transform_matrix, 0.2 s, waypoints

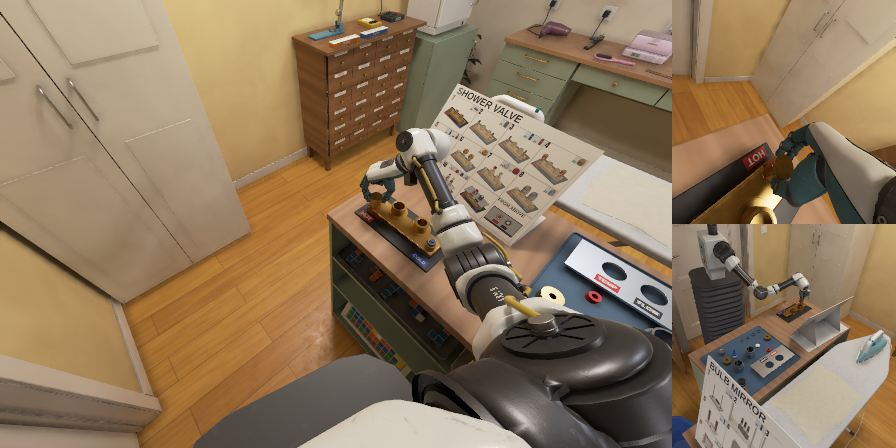R 535 -389 66, 0 0 -100, 73 68 0, 27, tips 14 25 124, 25 67 126, 6 67 125, -10 40 62, -21 40 56. Base. Head -25 50. Camera 67 -38 642, 57 -27 -77, -42 -91 0
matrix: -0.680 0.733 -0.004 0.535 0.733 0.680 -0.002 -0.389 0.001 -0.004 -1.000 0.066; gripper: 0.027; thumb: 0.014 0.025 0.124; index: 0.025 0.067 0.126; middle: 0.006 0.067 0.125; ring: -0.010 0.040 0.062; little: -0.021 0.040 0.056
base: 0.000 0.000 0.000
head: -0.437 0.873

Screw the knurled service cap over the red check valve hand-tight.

matrix: -0.273 0.962 -0.005 0.534 0.962 0.273 0.001 -0.388 0.002 -0.004 -1.000 0.066; gripper: 0.012; thumb: 0.019 0.056 0.113; index: 0.022 0.048 0.120; middle: 0.006 0.052 0.119; ring: -0.010 0.040 0.059; little: -0.021 0.039 0.055
head: -0.435 0.873
